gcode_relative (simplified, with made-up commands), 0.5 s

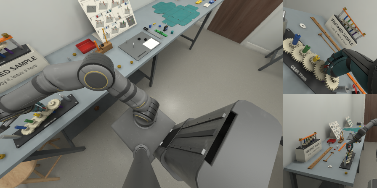R 450 358 87, 1 0 -100, 100 5 1, 5, tips 12 30 104, 20 48 105, 5 49 105. Base. Camera -17 114 551, 31 -32 -90, -72 -69 0

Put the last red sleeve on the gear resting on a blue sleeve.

G91 G1 X0.4 Y0.1 Z-1.2 A0.0 B0.0 C0.0 S3.4
M100 (thumb) -0.2 -9.2 3.1
M100 (index) 1.2 4.7 1.7
M100 (middle) 0.1 5.5 2.3
